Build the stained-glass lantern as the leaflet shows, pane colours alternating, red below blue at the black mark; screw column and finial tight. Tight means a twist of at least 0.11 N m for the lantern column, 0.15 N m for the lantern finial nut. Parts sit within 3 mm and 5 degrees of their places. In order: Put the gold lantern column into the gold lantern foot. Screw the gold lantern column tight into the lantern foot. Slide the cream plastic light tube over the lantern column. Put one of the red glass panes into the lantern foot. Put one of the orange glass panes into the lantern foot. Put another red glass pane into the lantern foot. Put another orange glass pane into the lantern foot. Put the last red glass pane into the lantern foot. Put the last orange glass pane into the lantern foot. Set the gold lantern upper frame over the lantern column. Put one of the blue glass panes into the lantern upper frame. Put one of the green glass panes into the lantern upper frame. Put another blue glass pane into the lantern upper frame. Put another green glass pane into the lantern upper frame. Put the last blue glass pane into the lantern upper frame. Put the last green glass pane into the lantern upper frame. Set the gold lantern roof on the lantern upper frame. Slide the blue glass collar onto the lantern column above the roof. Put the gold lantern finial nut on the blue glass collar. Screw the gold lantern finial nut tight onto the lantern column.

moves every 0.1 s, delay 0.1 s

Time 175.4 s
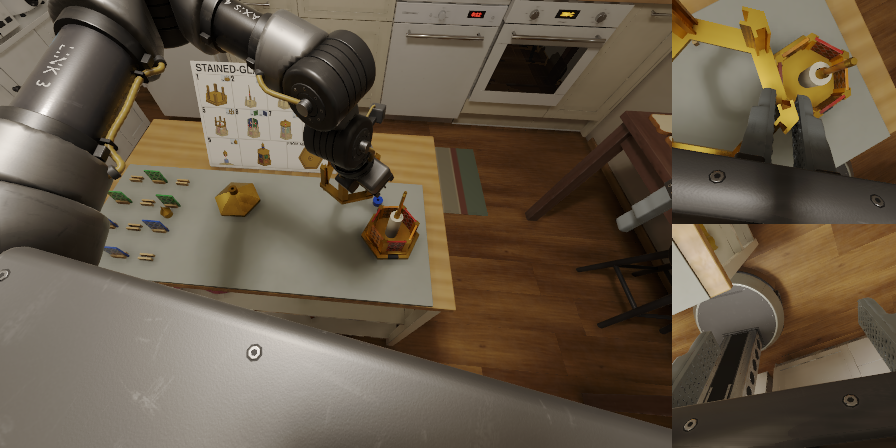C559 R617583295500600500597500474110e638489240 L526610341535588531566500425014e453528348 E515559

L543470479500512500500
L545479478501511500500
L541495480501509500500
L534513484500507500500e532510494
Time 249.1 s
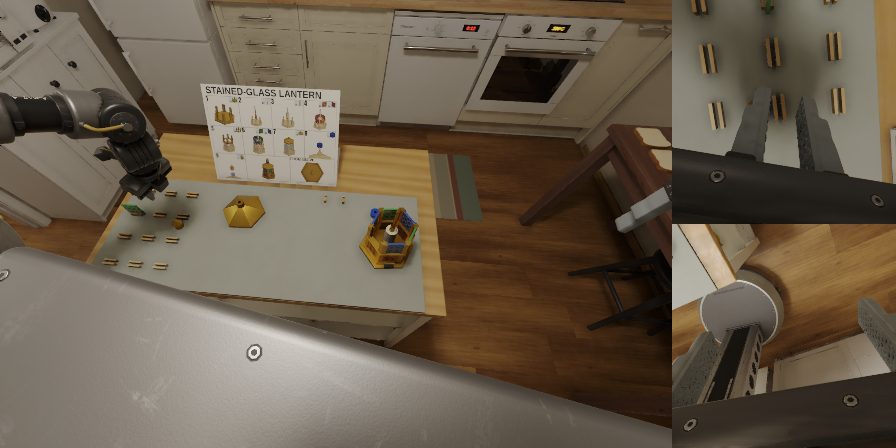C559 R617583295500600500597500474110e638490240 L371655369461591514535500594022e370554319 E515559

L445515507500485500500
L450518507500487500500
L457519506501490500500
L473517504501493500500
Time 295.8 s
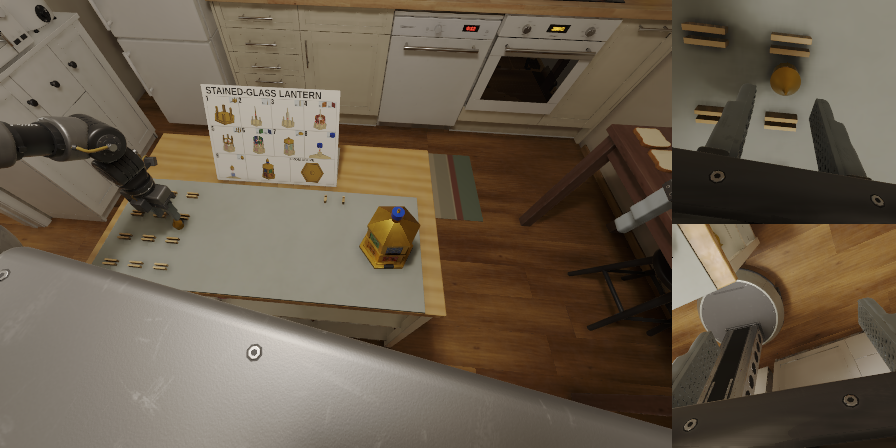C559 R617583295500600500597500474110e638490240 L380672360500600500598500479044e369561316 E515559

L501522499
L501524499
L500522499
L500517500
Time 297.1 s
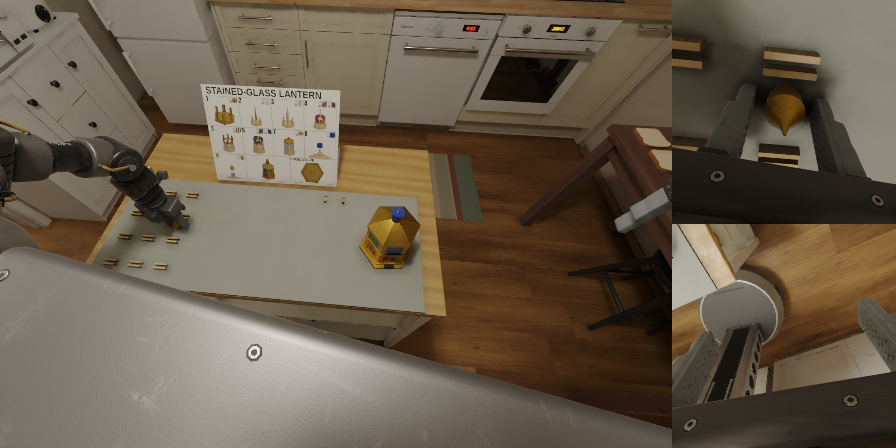C559 R617583295500600500597500474110e638490240 L380685360500600500598500479034e373569319 E515559

L500500500500500500471
hold
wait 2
L500490500
L502481499500499500500
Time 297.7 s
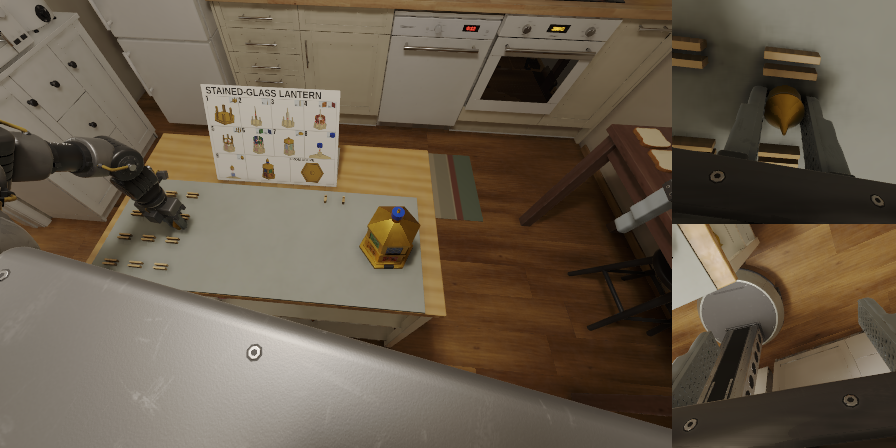C559 R617583295500600500597500474110e638490240 L380684360500600500598500479028e373568319 E515559

L509477498500496500500e493484497
L521478497500492500500
L534478496500487500500
L546477495500483500500
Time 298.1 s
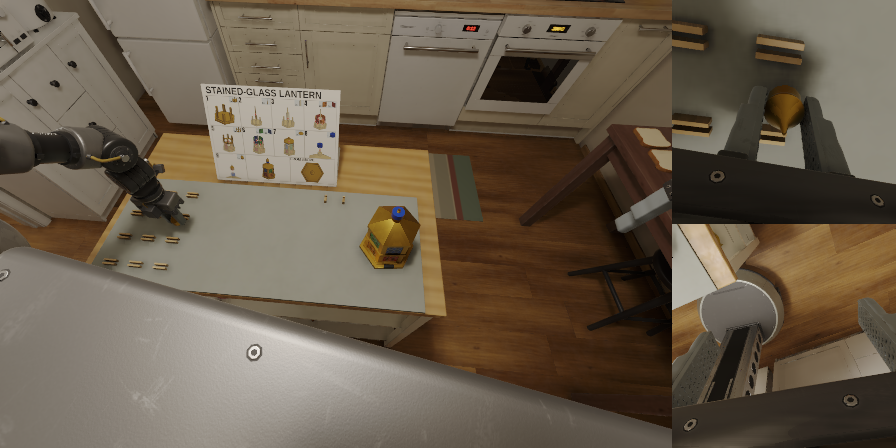C559 R617583295500600500597500474110e638489240 L386676359500600500599500487028e370562318 E515559

L552477495499480500500
L555477494499477500500
L555478494500475500500
L555479494500474500500e518494519
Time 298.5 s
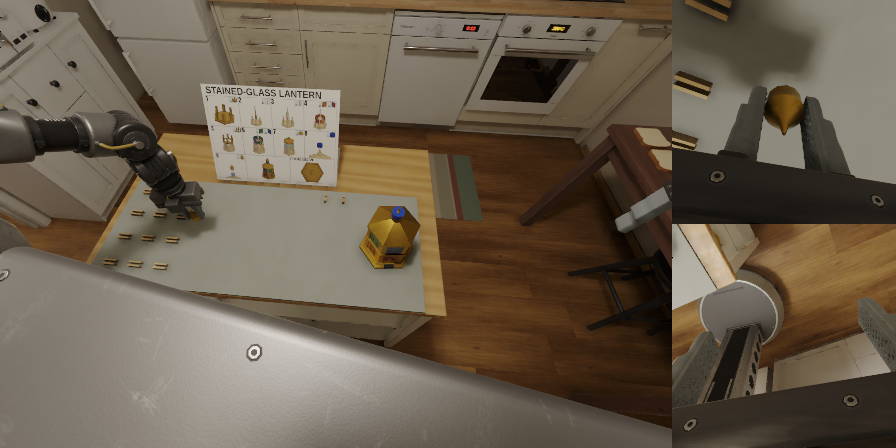C559 R617583295500600500597500474110e638489240 L407666357500600500599500517028e374561322 E515559

L556480494500472499500
L555480494499471499500
L555481493499471500500
L556481493499470500500
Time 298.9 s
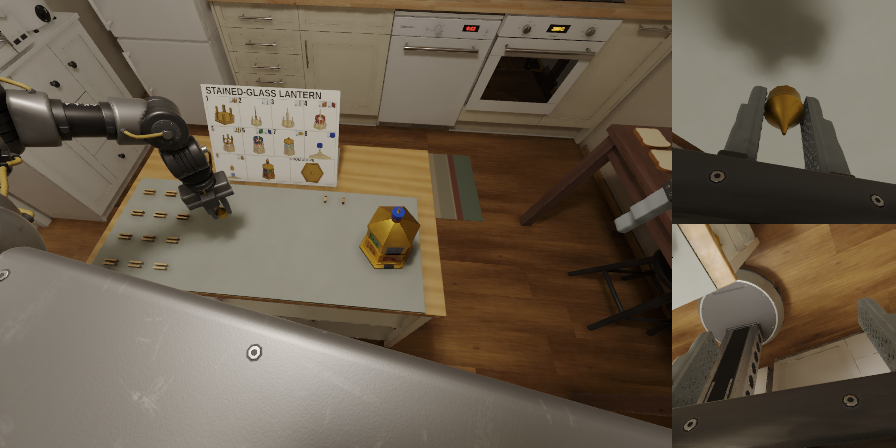C559 R617583295500600500597500474110e638490240 L430658354500600500584500554028e384560331 E515559

L556481494500469500500
L555482494500468500500e543489527
L556482493500468500500e548484527
L556482493499468500500e552479525
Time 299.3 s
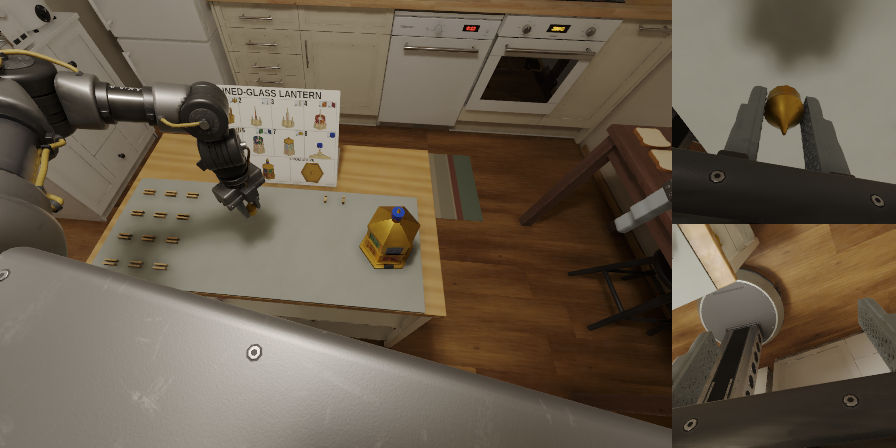C559 R617583295500600500597500474110e638489240 L453651352500600501553500585028e402556342 E515559

L557482493499468500500e552479521
L556482494500468500500e555479518
L556482493500468500500e554482514
L556482494500469500500e553486510
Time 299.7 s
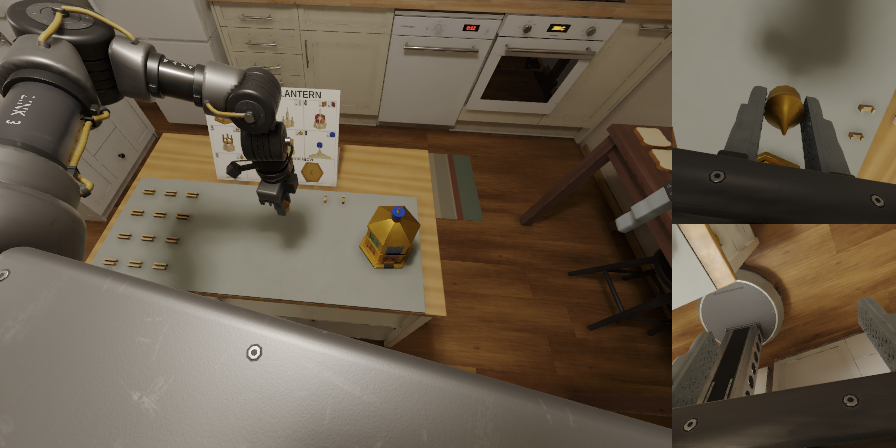C559 R617583295500600500597500474110e638489240 L476643349500600500510500599028e424548349 E515559

L556483493500470499500e556484505
L556484494500471499500e554484502
L557484493500472499500e556482498
L557484493500473500500e557482494
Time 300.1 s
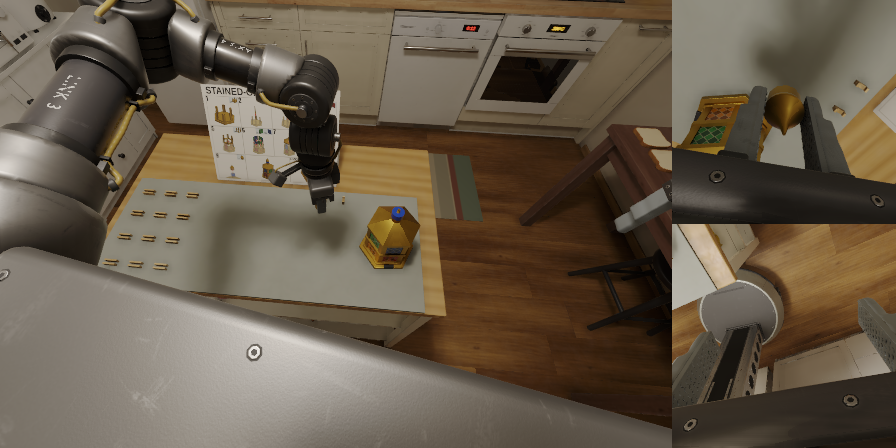C559 R617584295500600500597500474110e638490241 L500637346500600500468500595028e447542351 E515559

L557485493500474500500e556488491
L556486494500476500500
L556487493500478499500
L553490493500480499500e551491482
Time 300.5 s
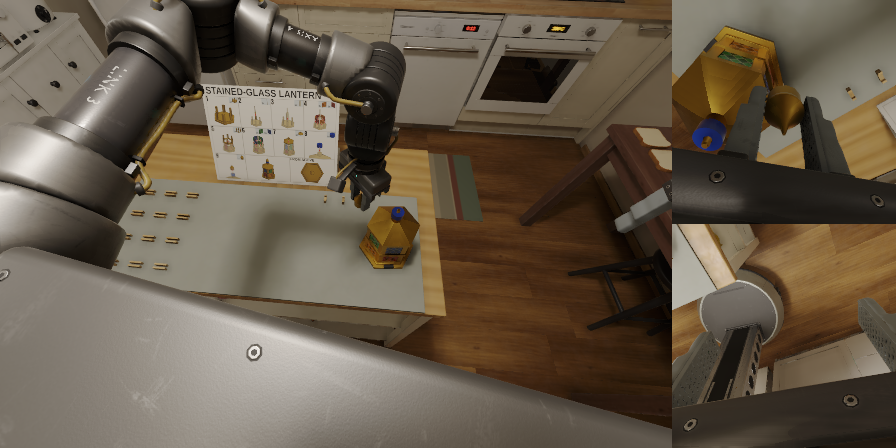C559 R617583295500600500597500474110e638490241 L526630343500600500434500575028e469539346 E515559

L544495494500485500500e544491482
L533499497501489500500e534498485
L518506498
L506510500
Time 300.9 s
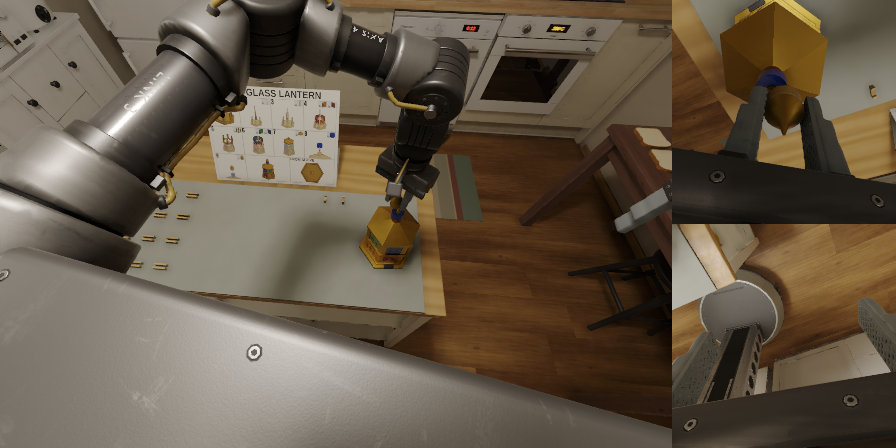C559 R617583295500600500597500474110e637490241 L540629341500600500422500563028e483538340 E515559

L499508501500500499500
hold
hold
hold
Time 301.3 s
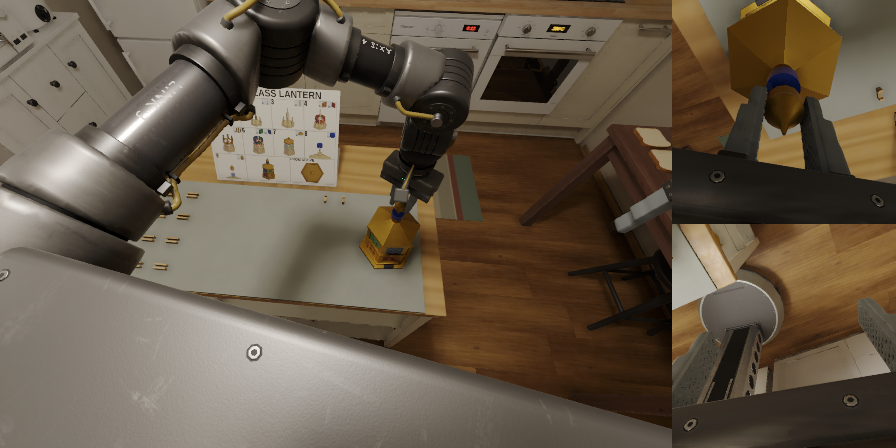C559 R617583295500600500597500474110e638490240 L541632341501600500422500562028e484539340 E515559

hold
hold
hold
L499502500
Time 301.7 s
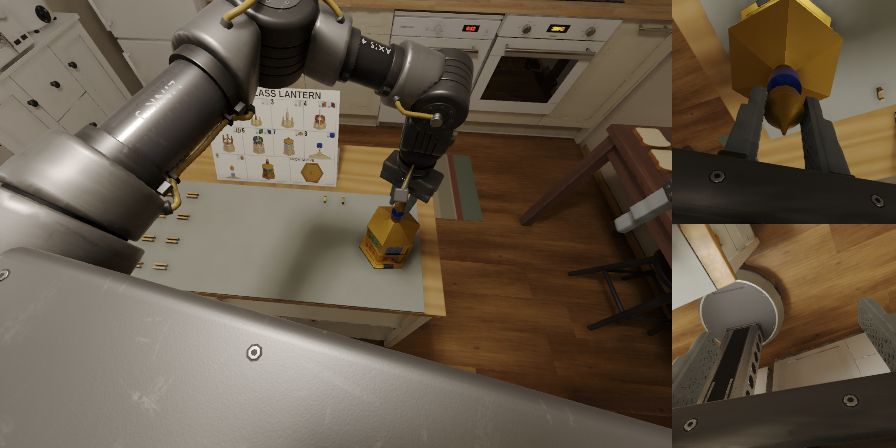C559 R617583295500600500597500474110e638490240 L540632341500600500422500563028e484539340 E515559

L500504499
L501505499
L501505500
L500504500
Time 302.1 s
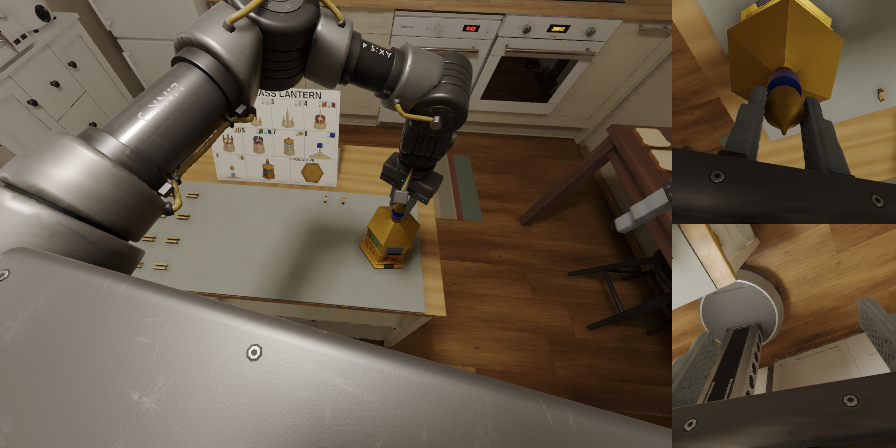C559 R617583295500600500597500474110e638490240 L541634341500600500422500563028e484541340 E515559

L499504500
L499504500
L499504500
L500502500
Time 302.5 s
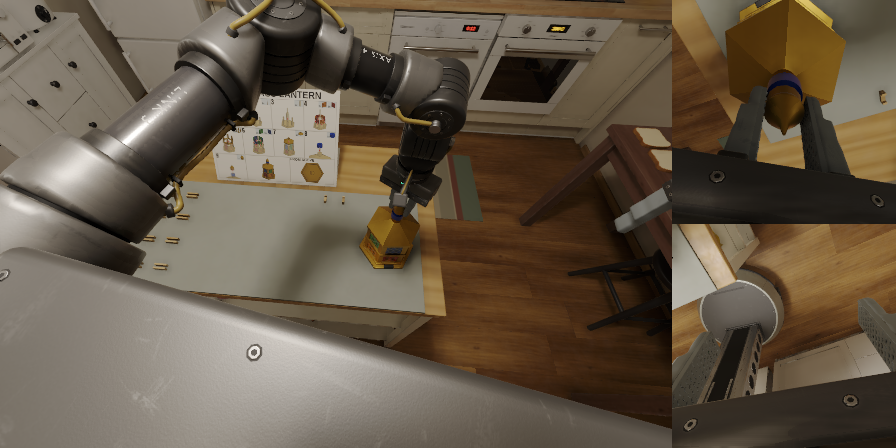C559 R617583295500600500597500474110e638490240 L541635341500600500422500563028e484542340 E515559

L500500500
hold
hold
hold
hold
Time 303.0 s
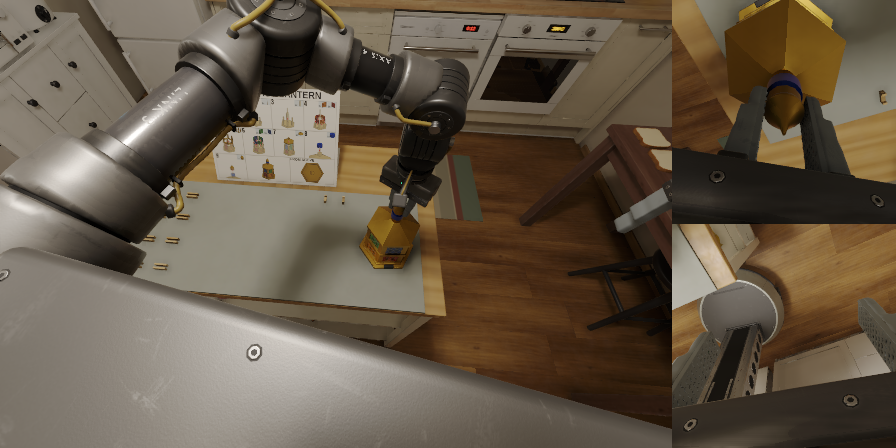C559 R617583295500600500597500474110e638490240 L541635341500600500422500563028e484542340 E515559

hold
L500500500500521500500
L500500500500543500500
L500500500500553500500
L500500500500553500500e505483495
